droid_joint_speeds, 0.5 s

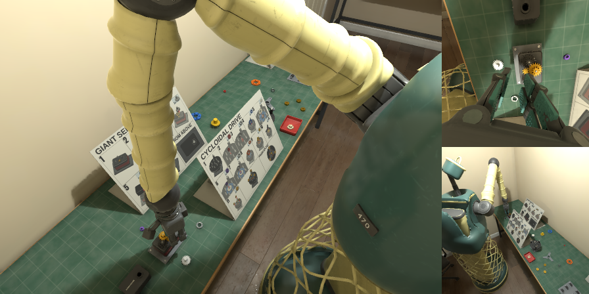R joints 128 -3 -2 124 45 -5 120, 576 -226 105, 0 0 -100, 28 -96 0, 28. Torso joints 734. Base. Camera 536 140 880, -19 -64 -74, -96 30 -1

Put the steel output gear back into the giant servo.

[-0.06, -0.03, 0.17, 0.06, 0.09, 0.18, 0.04, 0.75, 0.000, 0.000, 0.000, 0.000]
